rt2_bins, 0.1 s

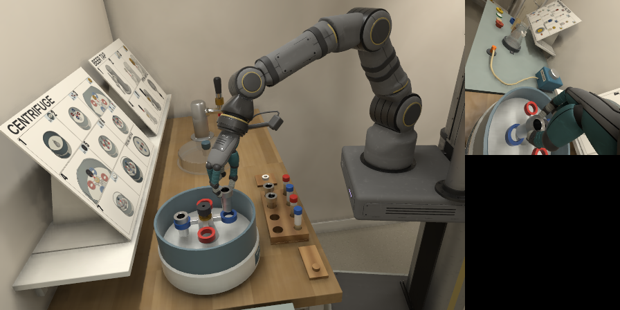R 472 350 183, 0 0 -100, 53 85 0, 14, tips 13 21 104, 12 57 105, 6 37 53. Base. Camera 339 905 563, 17 -87 -47, -99 -15 -9

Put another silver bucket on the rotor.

0 128 128 126 128 127 128 255 128 128 128 128 128 128 128 128 128 128 128 128
